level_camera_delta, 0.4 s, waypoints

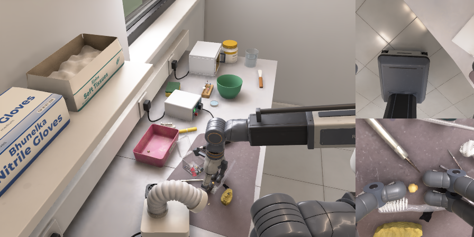R 102 855 717, 1 100 1, 58 -1 81, 16, tips 0 -17 129, 12 16 130, -12 16 130. L 124 608 232, 0 100 0, -46 0 89, 126, tips 0 75 145, 12 -74 147, -12 -74 147. Camera 856, -2 61 79, 100 3 0

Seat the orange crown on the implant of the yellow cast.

R502495503500500500499t500500500i500500501m500499500 L500500500
